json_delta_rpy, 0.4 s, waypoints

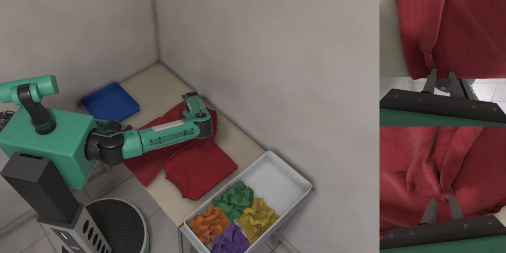R 616 -469 50, 0 0 -100, 81 -59 0, 28. L 331 -107 35, 0 0 -100, -74 -67 0, 27. Base. Camera -559 -712 1543, 60 13 -79, 21 -98 0

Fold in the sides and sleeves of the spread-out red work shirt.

{"right": {"position": {"x": -0.5, "y": 0.6, "z": -21.4}, "rotation": {"roll": 0.1, "pitch": 0.1, "yaw": -2.1}}, "left": {"position": {"x": -0.1, "y": -0.8, "z": -9.7}}}
